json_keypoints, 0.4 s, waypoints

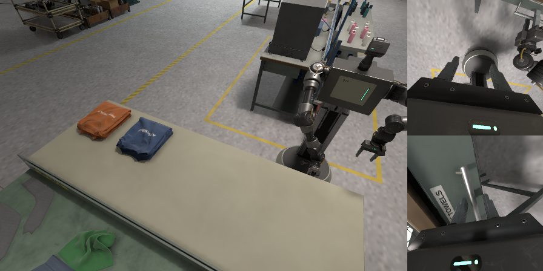R 612 -6 703, 85 5 -53, -53 -3 -85, 36. L 439 211 961, 0 0 -100, 6 -100 0, 70. Base. Camera 1693 -257 2016, -61 -34 -72, -50 86 2
{"right": {"points": [510.7, -12.0, 766.3, 626.9, -4.9, 726.2, 597.4, -6.6, 679.0]}, "left": {"points": [439.1, 211.9, 1080.6, 441.9, 166.4, 960.8, 436.3, 256.4, 960.5]}, "base": [0.0, 0.0, 0.000]}

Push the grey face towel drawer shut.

{"right": {"points": [471.4, -14.8, 790.7, 589.2, -7.7, 753.0, 556.5, -9.6, 700.8]}, "left": {"points": [438.7, 211.6, 1080.8, 441.6, 166.1, 961.0, 436.0, 256.2, 960.6]}}
